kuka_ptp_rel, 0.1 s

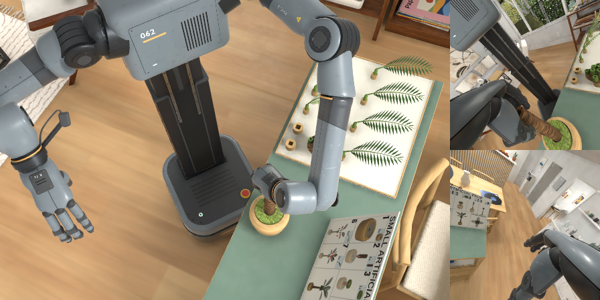R joints -7 73 41 120 -101 92 -163, 424 -361 556, 0 0 -100, 100 0 0, 96, tips 17 -13 122, 29 106 123, 6 107 125, -18 107 121. L joints 95 33 -126 68 -29 79 32, 481 70 284, -2 -1 -100, 99 14 -2, 33, tips 16 -22 123, 26 -71 125, 6 -72 125, -13 -42 59. Torso joints 937. Base. Camera 867 -143 1417, -43 12 -89, 42 90 -8

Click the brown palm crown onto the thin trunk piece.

R: PTP_REL {A1 0.02, A2 0.02, A3 -0.05, A4 -0.03, A5 0.00, A6 -0.02, A7 0.00}
L: PTP_REL {A1 -0.02, A2 -0.03, A3 0.00, A4 -0.06, A5 0.01, A6 0.03, A7 -0.02}
L: GRIP(51.0)
L: SET_ring({ring_x 0.1, ring_y 0.6, ring_z 2.4})
